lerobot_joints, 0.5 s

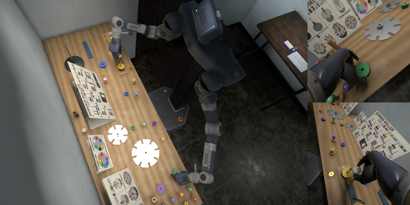R joints 86 41 -59 96 75 -99 -47, 383 -349 173, -12 12 -99, 71 71 0, 14, tips 15 26 124, 15 67 125, 7 44 66, -10 42 59, -21 40 53. L joints -90 -49 125 48 77 -77 -69, 356 585 44, -4 -17 -98, -98 22 0, 43, tips 15 -7 124, 15 -86 125, 6 -43 74, -10 -40 66, -21 -39 59. Torso joints 652. Base. Camera 656 430 1393, -26 -26 -93, -89 44 13
{"right_j1.pos": 86.1, "right_j2.pos": 41.2, "right_j3.pos": -59.4, "right_j4.pos": 95.5, "right_j5.pos": 75.1, "right_j6.pos": -99.4, "right_j7.pos": -47.3, "right_grip.pos": 15, "right_thumb_x.pos": 14.5, "right_thumb_y.pos": 26.5, "right_thumb_z.pos": 124.2, "right_index_x.pos": 15.2, "right_index_y.pos": 67.0, "right_index_z.pos": 125.3, "right_middle_x.pos": 6.9, "right_middle_y.pos": 44.4, "right_middle_z.pos": 65.9, "right_ring_x.pos": -9.7, "right_ring_y.pos": 41.5, "right_ring_z.pos": 58.7, "right_little_x.pos": -21.3, "right_little_y.pos": 40.5, "right_little_z.pos": 53.4, "left_j1.pos": -89.8, "left_j2.pos": -49.0, "left_j3.pos": 125.0, "left_j4.pos": 47.6, "left_j5.pos": 77.2, "left_j6.pos": -77.3, "left_j7.pos": -68.8, "left_grip.pos": 45, "left_thumb_x.pos": 14.9, "left_thumb_y.pos": -7.0, "left_thumb_z.pos": 124.1, "left_index_x.pos": 14.7, "left_index_y.pos": -86.2, "left_index_z.pos": 125.1, "left_middle_x.pos": 6.2, "left_middle_y.pos": -43.4, "left_middle_z.pos": 73.8, "left_ring_x.pos": -10.0, "left_ring_y.pos": -40.0, "left_ring_z.pos": 65.8, "left_little_x.pos": -21.1, "left_little_y.pos": -38.7, "left_little_z.pos": 59.3, "t1.pos": 651.6, "forward.pos": 0.0, "left.pos": 0.0, "turn_left.pos": 0.0}

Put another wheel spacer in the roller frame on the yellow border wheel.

{"right_j1.pos": 84.7, "right_j2.pos": 38.5, "right_j3.pos": -62.2, "right_j4.pos": 93.7, "right_j5.pos": 74.0, "right_j6.pos": -99.0, "right_j7.pos": -53.6, "right_grip.pos": 1, "right_thumb_x.pos": 15.5, "right_thumb_y.pos": 30.5, "right_thumb_z.pos": 123.2, "right_index_x.pos": 16.2, "right_index_y.pos": 61.9, "right_index_z.pos": 124.2, "right_middle_x.pos": 6.9, "right_middle_y.pos": 44.4, "right_middle_z.pos": 68.0, "right_ring_x.pos": -9.7, "right_ring_y.pos": 41.5, "right_ring_z.pos": 59.7, "right_little_x.pos": -21.5, "right_little_y.pos": 40.3, "right_little_z.pos": 53.8, "left_j1.pos": -89.7, "left_j2.pos": -48.9, "left_j3.pos": 124.9, "left_j4.pos": 47.9, "left_j5.pos": 77.1, "left_j6.pos": -77.2, "left_j7.pos": -68.7, "left_grip.pos": 44, "left_thumb_x.pos": 15.3, "left_thumb_y.pos": -8.0, "left_thumb_z.pos": 124.2, "left_index_x.pos": 14.7, "left_index_y.pos": -86.4, "left_index_z.pos": 125.1, "left_middle_x.pos": 6.3, "left_middle_y.pos": -43.4, "left_middle_z.pos": 73.8, "left_ring_x.pos": -10.0, "left_ring_y.pos": -39.9, "left_ring_z.pos": 66.0, "left_little_x.pos": -20.7, "left_little_y.pos": -38.7, "left_little_z.pos": 59.3, "t1.pos": 651.6, "forward.pos": 0.0, "left.pos": 0.0, "turn_left.pos": 0.0}
